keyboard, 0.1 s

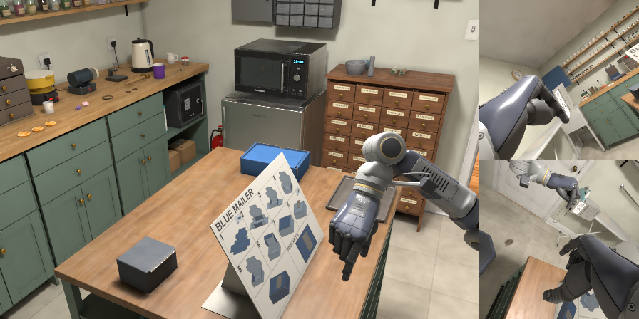R 224 564 654, -2 100 -3, -60 -4 -80, 51, tips 15 1 125, 15 92 125, 6 44 74, -10 41 66, -22 39 60. L 55 580 410, -78 50 38, 45 87 -22, 0, tips 12 -61 114, 22 -24 111, 6 -48 64, -10 -43 56, -22 -42 51. Base. Camera 1685, -1 45 89, 100 2 0

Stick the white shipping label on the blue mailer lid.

R> x1 B 0 -7 -0.1
